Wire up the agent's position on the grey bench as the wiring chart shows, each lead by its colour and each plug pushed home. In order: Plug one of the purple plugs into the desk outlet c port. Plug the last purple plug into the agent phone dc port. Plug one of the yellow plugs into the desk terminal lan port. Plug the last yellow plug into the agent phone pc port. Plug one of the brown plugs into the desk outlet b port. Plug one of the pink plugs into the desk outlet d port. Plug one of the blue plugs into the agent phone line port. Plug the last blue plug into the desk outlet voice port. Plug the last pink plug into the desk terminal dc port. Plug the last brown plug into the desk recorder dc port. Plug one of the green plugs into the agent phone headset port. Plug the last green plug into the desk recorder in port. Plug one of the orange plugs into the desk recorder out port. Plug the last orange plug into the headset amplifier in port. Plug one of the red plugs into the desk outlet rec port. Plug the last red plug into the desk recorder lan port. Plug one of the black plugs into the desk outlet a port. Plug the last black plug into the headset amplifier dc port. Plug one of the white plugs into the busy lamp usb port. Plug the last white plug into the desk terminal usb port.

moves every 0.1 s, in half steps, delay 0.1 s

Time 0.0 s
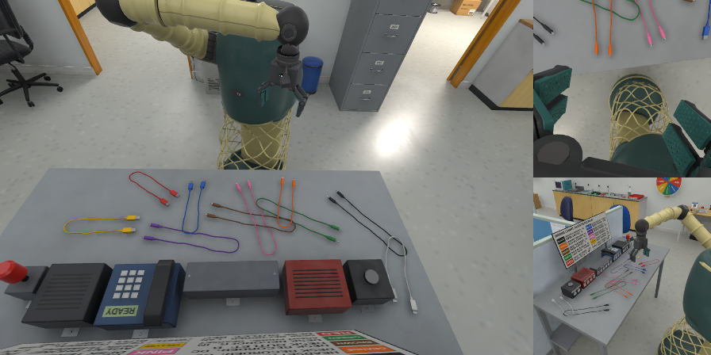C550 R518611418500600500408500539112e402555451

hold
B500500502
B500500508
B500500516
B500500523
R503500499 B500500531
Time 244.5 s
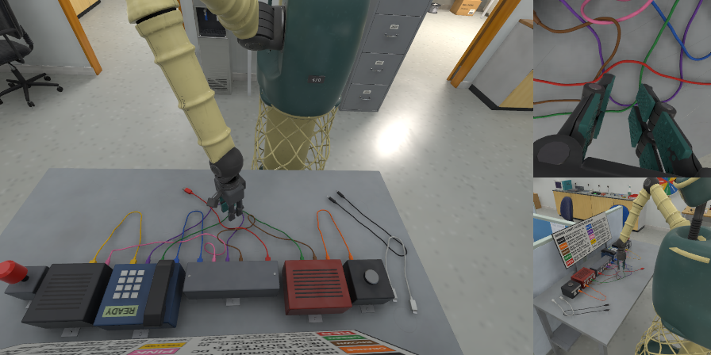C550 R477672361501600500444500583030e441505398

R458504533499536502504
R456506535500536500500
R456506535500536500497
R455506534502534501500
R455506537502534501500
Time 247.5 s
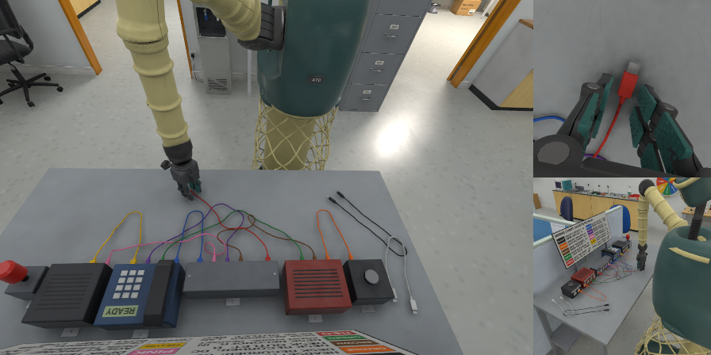C550 R438689390500600500552500585032e447511390

hold
hold
R500500500500500500468
hold
hold
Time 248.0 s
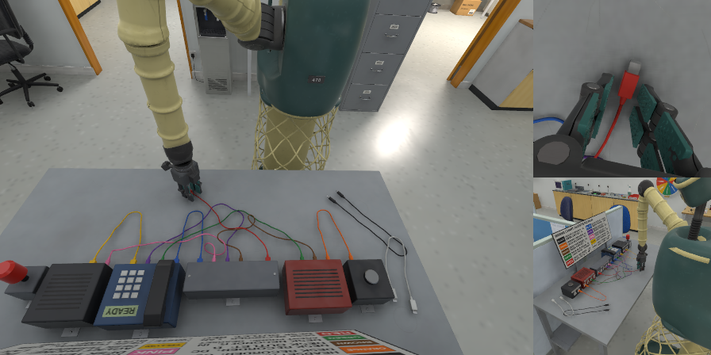C550 R438689390500600500552500585023e447511390

hold
hold
hold
R503484502500494500500
R506468501500488500500
R514458496500478500500
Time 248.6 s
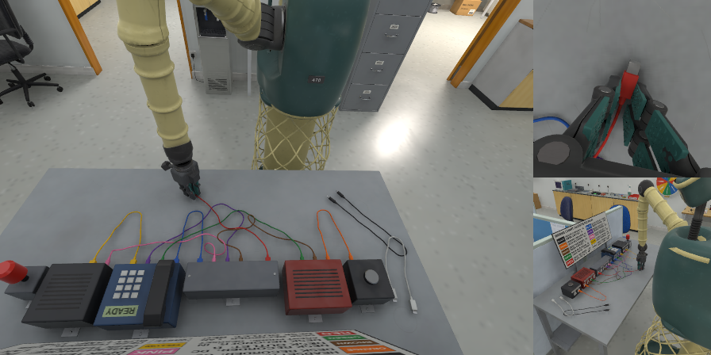C550 R438687390500600500550500587015e446508392

R522456494500468500500
R527464490502464501500
R529472489500464500500
R528478491500464500500
R526480492500462500500e484482523
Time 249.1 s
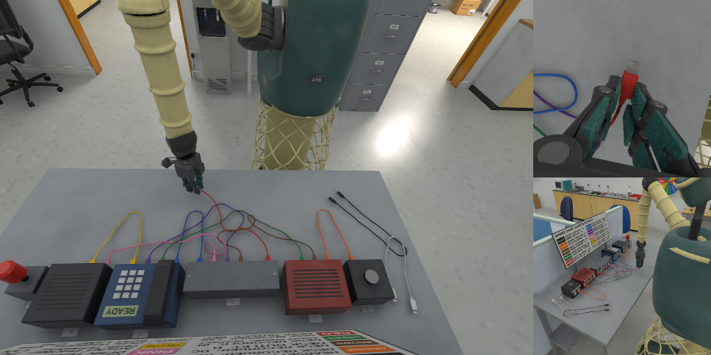C550 R444678388500600500521500598015e449500398

R527480490501462498500e472486528
R525480489501464498500e478486526
R528480488500464500500e477488524
R532482489500464500500
R533480487500462500500
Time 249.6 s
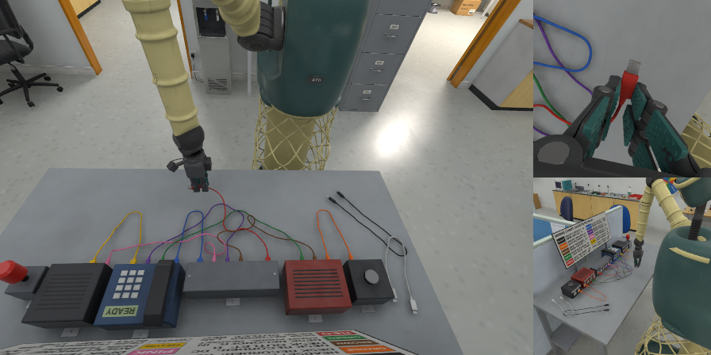C550 R452672385500600500486500599015e442496405

R536482486500462500500
R540484484501464498500
R542488483501464498500
R546490481498462499500e497504501
R550490478498462499500
